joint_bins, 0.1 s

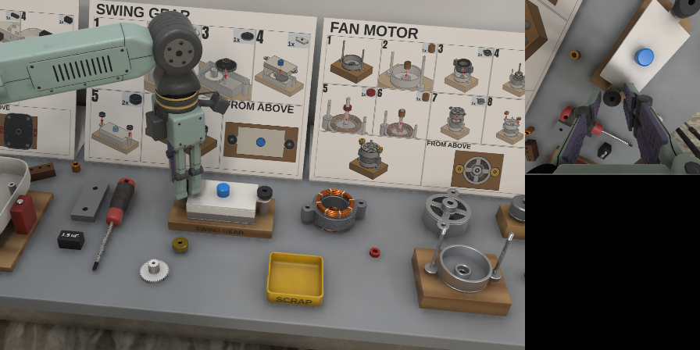R joints -8 104 86 85 77 95 -14, 684 -331 81, 0 0 -100, -90 -44 0, 34. Torso joints 578. Camera -65 -363 686, 78 -11 -62, -10 -99 5

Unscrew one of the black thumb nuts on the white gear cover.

128 126 126 128 130 130 173 72 128
